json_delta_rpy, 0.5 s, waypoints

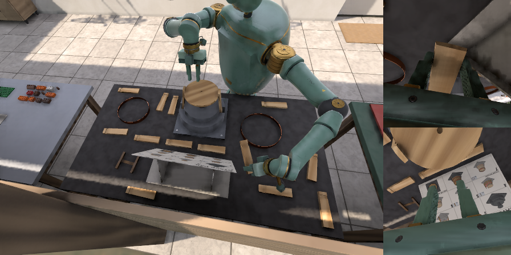R 464 98 351, 15 28 -95, -62 78 13, 30. L 442 521 128, 13 -46 -88, 93 -24 27, 42. Base. Camera 774 647 943, -23 -47 -85, -85 53 -6

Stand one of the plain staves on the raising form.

{"right": {"position": {"x": -38.2, "y": 98.7, "z": 17.2}, "rotation": {"roll": 20.1, "pitch": 2.0, "yaw": -4.3}}, "left": {"position": {"x": 2.5, "y": -134.2, "z": 80.2}, "rotation": {"roll": -21.3, "pitch": -4.9, "yaw": 16.9}, "grip": 0.27}, "base": {"forward": -0.1, "left": 0.2, "turn_left": 0.0}}
